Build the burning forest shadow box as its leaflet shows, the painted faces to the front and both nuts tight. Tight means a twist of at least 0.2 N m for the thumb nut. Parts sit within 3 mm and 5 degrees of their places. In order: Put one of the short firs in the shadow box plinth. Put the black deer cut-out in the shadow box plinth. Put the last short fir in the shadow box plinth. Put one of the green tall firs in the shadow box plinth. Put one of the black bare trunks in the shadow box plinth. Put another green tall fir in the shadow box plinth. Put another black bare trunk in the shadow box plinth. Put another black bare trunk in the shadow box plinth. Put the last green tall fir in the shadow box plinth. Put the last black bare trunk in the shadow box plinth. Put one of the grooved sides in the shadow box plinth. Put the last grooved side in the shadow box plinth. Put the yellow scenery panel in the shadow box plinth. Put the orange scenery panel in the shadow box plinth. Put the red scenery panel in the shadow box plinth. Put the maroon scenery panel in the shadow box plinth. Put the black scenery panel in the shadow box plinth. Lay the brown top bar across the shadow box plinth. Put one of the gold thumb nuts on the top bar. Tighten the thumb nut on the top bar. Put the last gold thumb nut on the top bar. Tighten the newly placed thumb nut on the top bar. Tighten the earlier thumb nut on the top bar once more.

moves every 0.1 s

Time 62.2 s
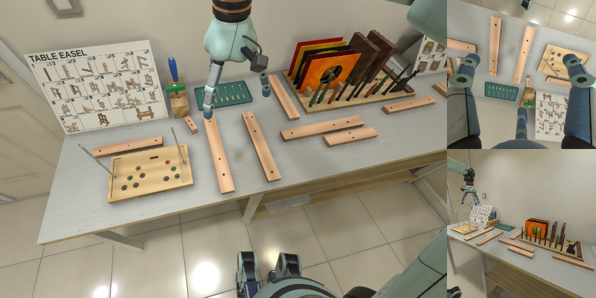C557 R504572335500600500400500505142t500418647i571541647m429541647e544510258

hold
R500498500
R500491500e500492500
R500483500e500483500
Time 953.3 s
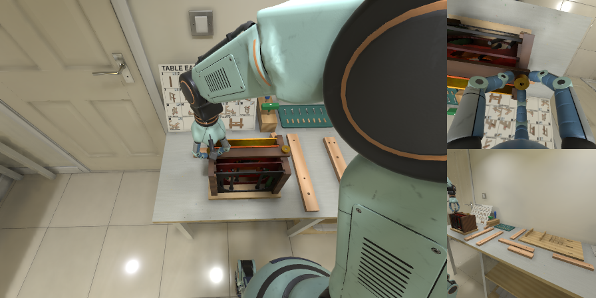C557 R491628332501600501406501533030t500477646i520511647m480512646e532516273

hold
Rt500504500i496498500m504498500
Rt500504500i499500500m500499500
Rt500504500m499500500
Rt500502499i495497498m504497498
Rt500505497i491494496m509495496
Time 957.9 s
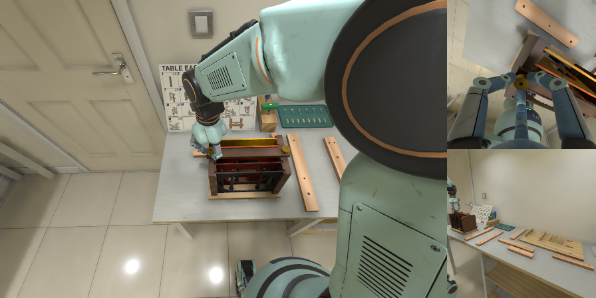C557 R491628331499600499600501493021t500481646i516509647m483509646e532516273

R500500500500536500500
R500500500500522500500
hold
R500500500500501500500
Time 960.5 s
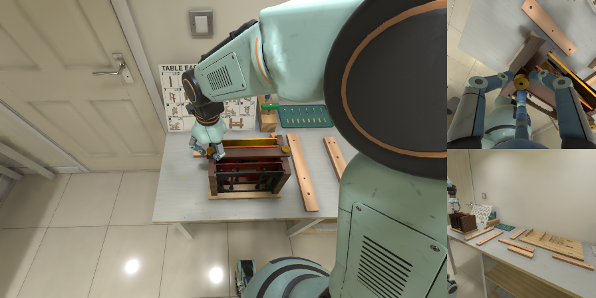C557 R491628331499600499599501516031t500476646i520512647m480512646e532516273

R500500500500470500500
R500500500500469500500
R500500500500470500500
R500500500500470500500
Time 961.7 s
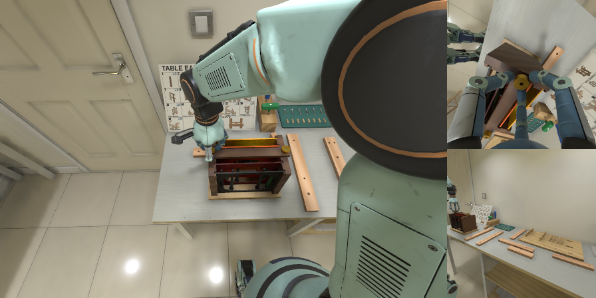C557 R491628332500600499502501600031t500476646i520512647m480512646e532516273

R500500500500470500500
R500500501500469500500
R500500501500469500500
R500500500500469500500
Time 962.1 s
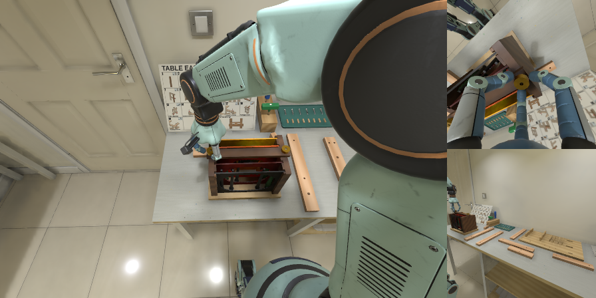C557 R491628332501600500452500588031t500476646i520512647m480512646e532516273

R500500500500469500500
R500500500500470500500
R500500500500470499500
R500500500500470499500
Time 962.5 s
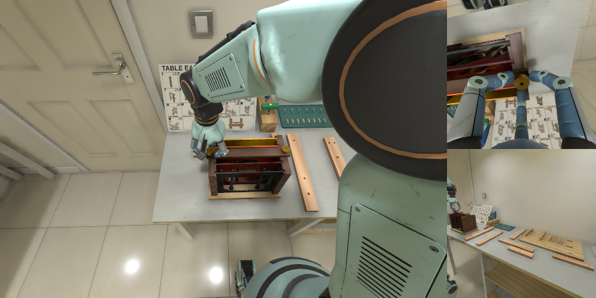C557 R491628332501600500418501557031t500476646i520512647m480512646e532516273

R499500499500473500500
R500500499500483500500
R500500500
hold
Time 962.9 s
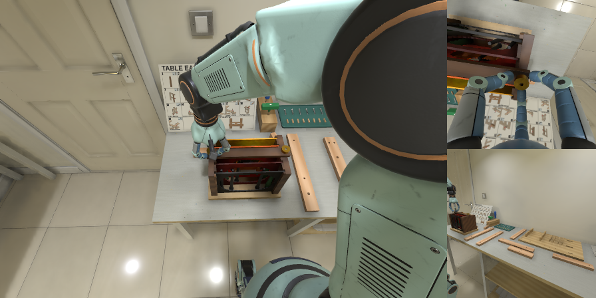C557 R491628331501600501406501533031t500476646i520512647m480512646e532516273

hold
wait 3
Rt500504500i496497500m504497500
hold
Rt500504500i496497500
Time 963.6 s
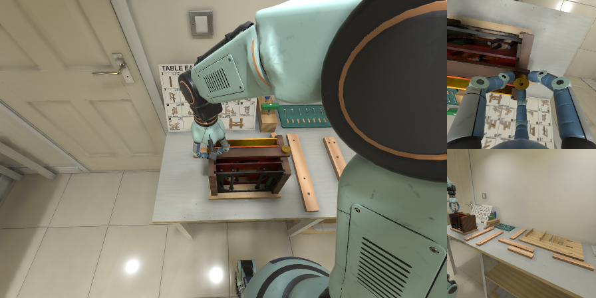C557 R491628332501600501406501533025t500479646i518510647m482510647e532516273

Rt500504500i495498500m501500500
Rt500500501i499500499m501499499
Rt500502499i495497498m505497498
Rt500505497i492495496m508495496
Rt500504498i494496497m507496497
hold
Ri494497497
hold
Rm507496497
Rt500504498i493496497
hold
hold
hold
hold
Rt500505498
hold
Ri492496496m508495496
hold
Ri492495496
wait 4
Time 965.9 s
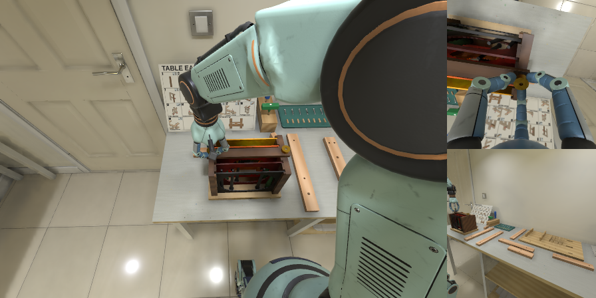C557 R490628332501600501406501533021t500481646i516509646m484509646e532516273

R501500500500504500500
R501500500500518500500
R500500500500532500500
R500500500500539500500
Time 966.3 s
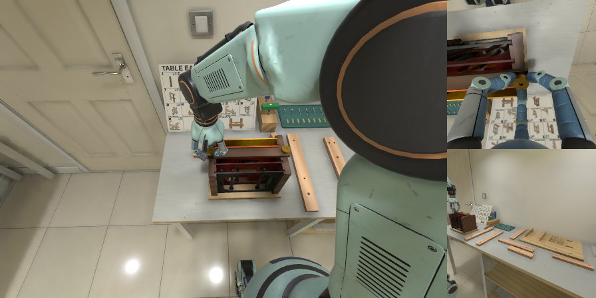C557 R490628332501600500422501562021t500481646i516509646m484510646e532516273

R500499500500540500500
R500500500500540500500
R500500500500539501500
R500499500500540501500
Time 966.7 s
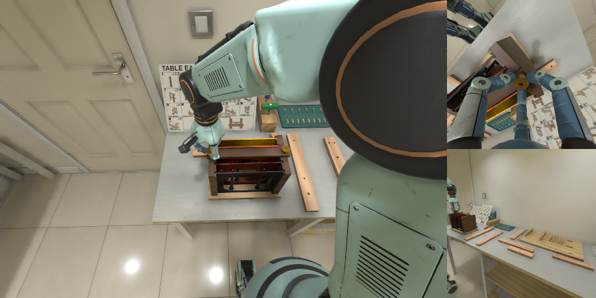C557 R491628332501600500463501593021t500481646i516509646m484510646e532516274

R500500500500540500500
R500500500500539500500
R500499500500540500500i491497496
R500500500500539500500
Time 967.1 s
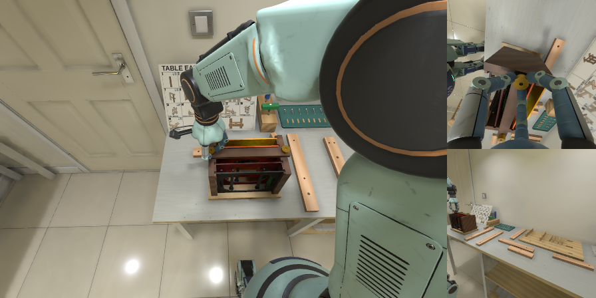C557 R491628332500600499529501596021t500481646i516509646m484510646e532516274

R500500500500540500500
R501499500500540500500
R500500500500540500500
R500500499500540500500
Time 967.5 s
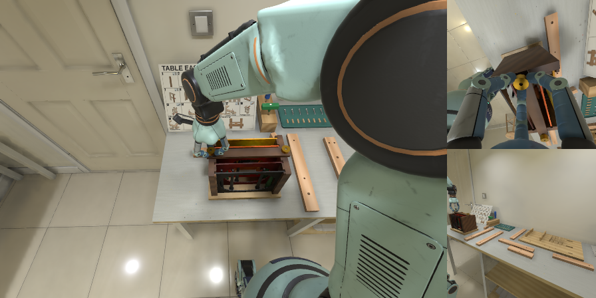C557 R491628332500600499578501562021t500481646i515509646m484510646e532516274

R500499499500539500500
R500500500500540500500m507494497
R500500500500540500500
R500499499500540500500
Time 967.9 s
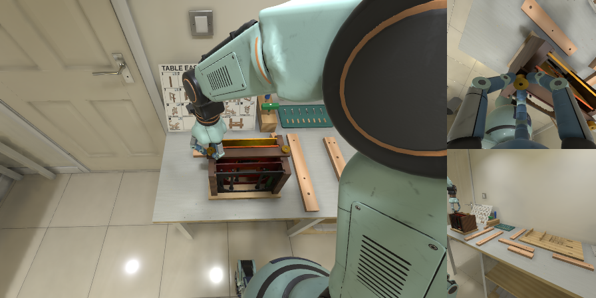C557 R491628332499600499600501507021t500481646i515509646m484509646e532516274

R500500499500540500500
R500500500500536500500
R500499500500521500500
Ri493496497m507494496
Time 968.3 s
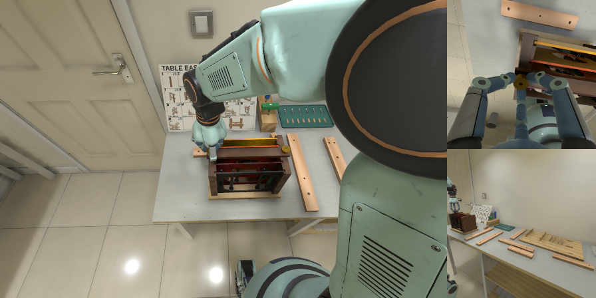C557 R491628331499600499595501467021t500481646i515509646m484509646e532516273

R500500500
hold
R500500500500500500500t500504499i495497498m505496498
Rt500501499i498499499m501499499
Rt500499500i501501500m499501500
Rt500497500i503502500m497502500
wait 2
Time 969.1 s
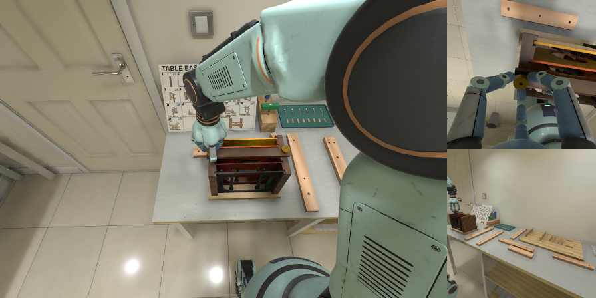C557 R491628331499600499594501467028t500478646i518511646m481511646e532516273

Ri502501500m498501500
hold
hold
hold
Rt500499500
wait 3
R500500500500497500500
R500500500500486500500
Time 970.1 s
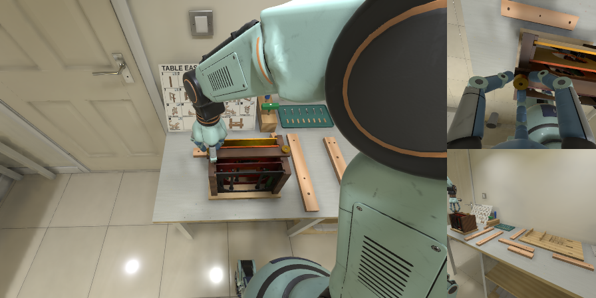C557 R491628331499600499595501468031t500476646i520512646m480512647e532516273

R500500500500475500500
R499500500500470500500
R499500500500469500500
R500500500500469500500
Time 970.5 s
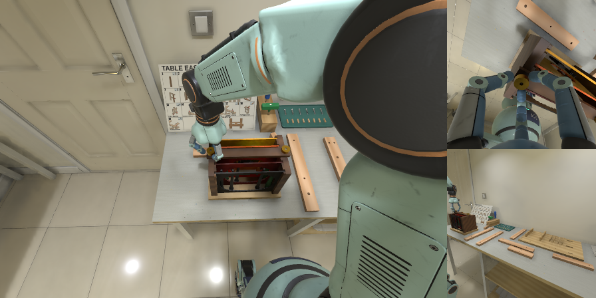C557 R491628331499600499600501509031t500476646i520512646m480512647e532516274

R500500500500469500500
R500500500500469500500
R499500500500469500500
R499500500500470500500
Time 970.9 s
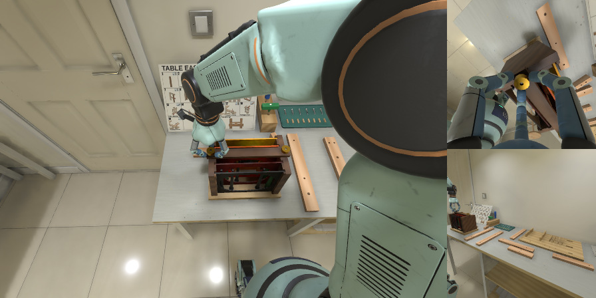C557 R491628331500600499585501553031t500476646i520512646m480512647e532516274

R500500500500469500500
R501500501500470500500
R501500501500469500500
R500500500500469500500
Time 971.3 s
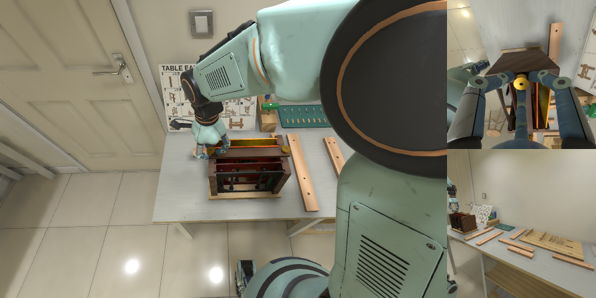C557 R491628332500600499552501585031t500476646i520512646m480512647e532516274

R500500499500469500500
R500500500500469500500
R500500500500470500500
R500500500500470500500
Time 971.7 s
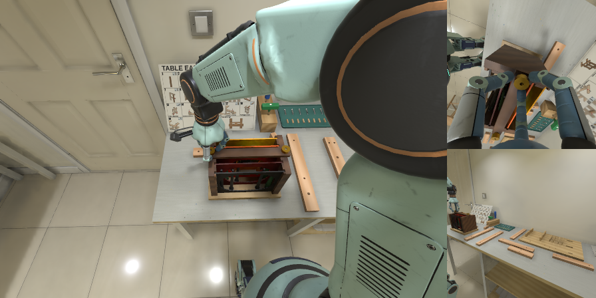C557 R491628332501600499508501600031t500476646i520512646m480512647e532516274

R500500500500469500500
R500500500500469500500
R500500500500469500500
R500500500500470500500
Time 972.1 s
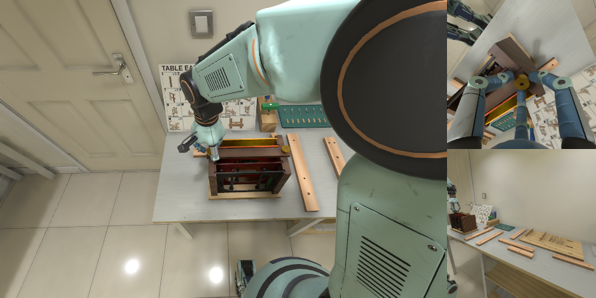C557 R491628332501600500462501593031t500476646i520512646m480512647e532516273

R500500500500469500500
R499500500500469500500
R499500500500469499500
R500500500500469499500
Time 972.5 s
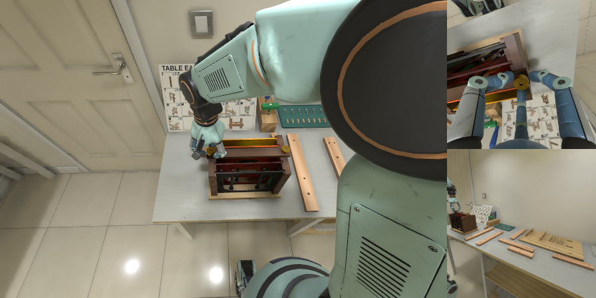C557 R490628332501600500429501570031t500476646i520512646m480512647e532516273

R501500500500470500500
R501500500500473500500
R500500500500484500500
hold
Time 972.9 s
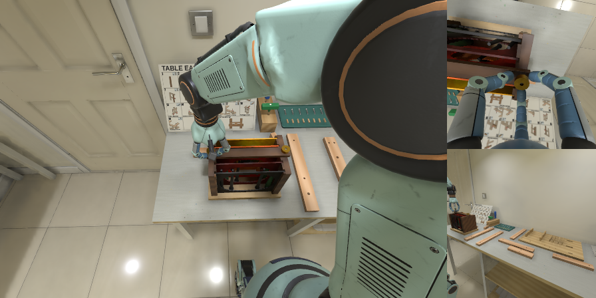C557 R491628332501600501406501535031t500476646i520512646m480512647e532516273

hold
hold
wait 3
Rt500504500i496498500m504498500
hold
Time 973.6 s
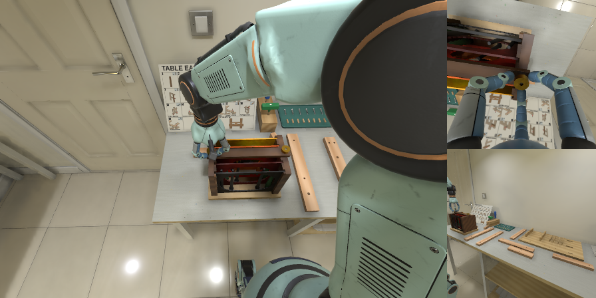C557 R491628332501600501406501534029t500477646i519511646m480511647e532516273

Rt500504500i496498500m504498500
Rt500504500i496497500m504497500
Rt500504500i501500500m500499500
Rt500502499i497498498m504498498
Rt500505497i493495496m508495496
Rt500506497i491494496m509495496
hold
Rt500505498m508495496
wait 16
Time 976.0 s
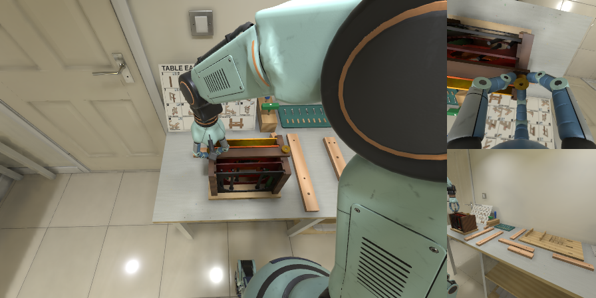C557 R491628332501600501406501534021t500481646i516509646m484510646e532516273

R500500500500503500500
R500500500500515500500
R500500500500528500500
R500500500500533500500
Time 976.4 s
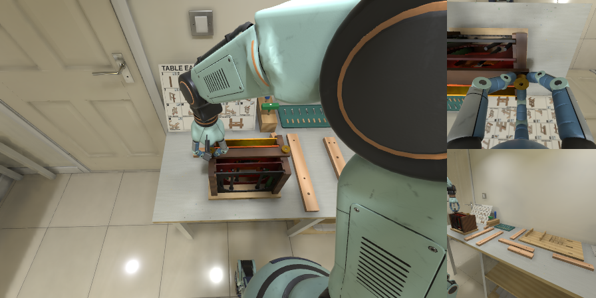C557 R491628332501600501415501553021t500481646i516509646m484510646e532516273

R500500500500534500500
R501500500500534500500
R501500500500534500500
R500500500500534500500
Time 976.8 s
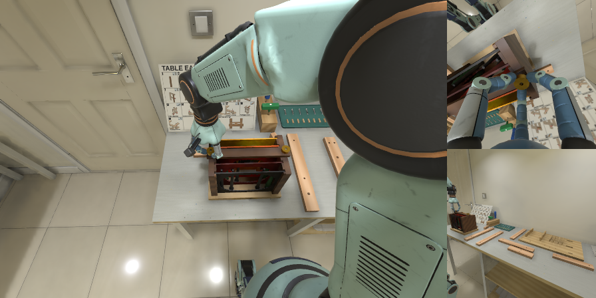C557 R491628332502600500452501588021t500481646i517509646m484510646e532516274

R500500500500534500500i491497496
R500500500500534500500
R500500500500534500500
R501500500500535500500
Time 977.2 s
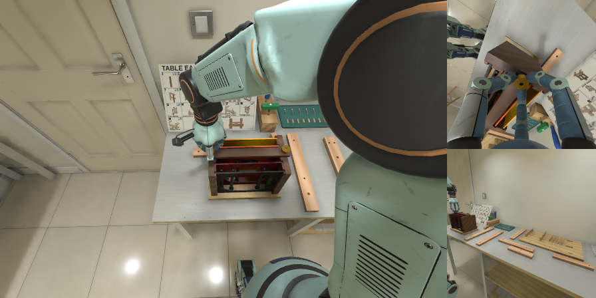C557 R491629332501600499495501600021t500481646i516509646m484510646e532516274

R501500500500534500500
R500500500501533500500
R500500500501534500500
R501499500500531500500
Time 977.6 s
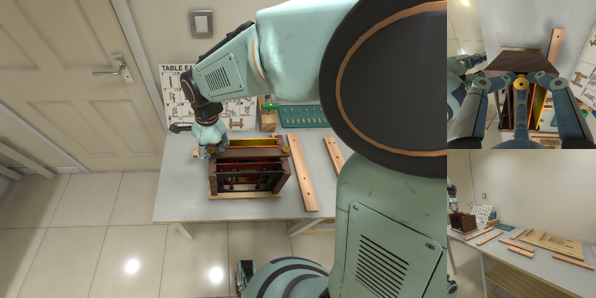C557 R491629332501600499550500587021t500481646i516509646m484510646e532516274

R501500500500519500500
R500500500
Rm506494496
hold
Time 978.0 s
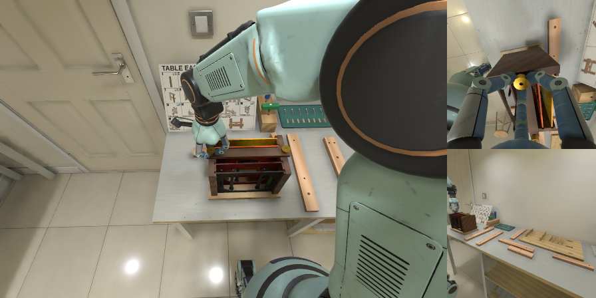C557 R491629332500600499564500577021t500481646i516509646m484510646e532516274

Rt500504498i494498498m504496498
Rt500501499i498499499m502499499
Rt500499500i501500500m499501500
Rt500497500i503502500m497502500
Rt500497500m498502500
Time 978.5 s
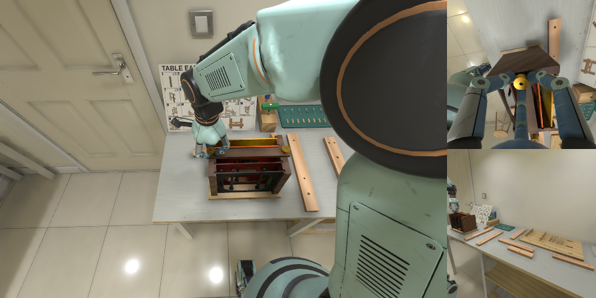C557 R491628332500600499564500577025t500479646i517510646m482510646e532516274

Ri502501500
Rm499501500
hold
Ri501501500m499500500
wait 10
R501499500
R501498500
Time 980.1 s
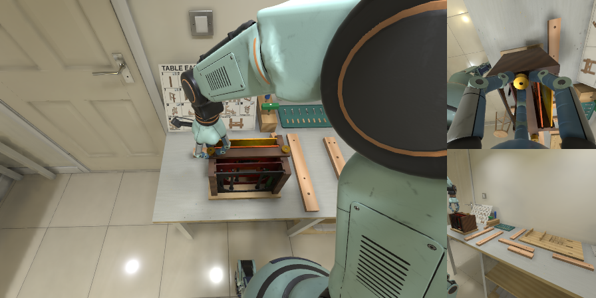C557 R491628332501600499564500577030t500477646i520512646m480512646e532516274

R500498500
hold
hold
hold
Rt500504500i496497500m504498500
